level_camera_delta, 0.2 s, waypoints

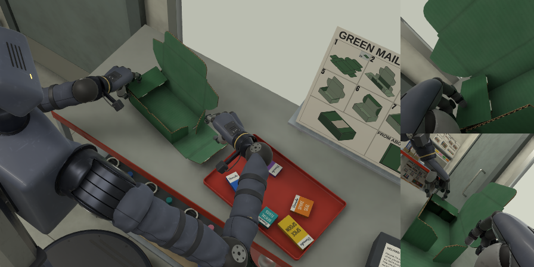R 43 1272 877, -31 83 47, -46 -56 69, 24, tips 15 20 125, 15 74 125, 6 43 74, -10 40 66, -22 39 60. L -212 1301 1053, 20 94 27, -57 34 -75, 24, tips 14 -25 124, 13 -83 125, 6 -45 64, -10 -43 57, -22 -42 52. Base. Camera 1370, 0 83 56, 100 -1 0

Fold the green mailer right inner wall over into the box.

R514514464501508501487t500510500i500489501m500500500r500500499l500500500 L500512498496501503486t502497499i503513499m500501502r500501501l501500501 B500500500
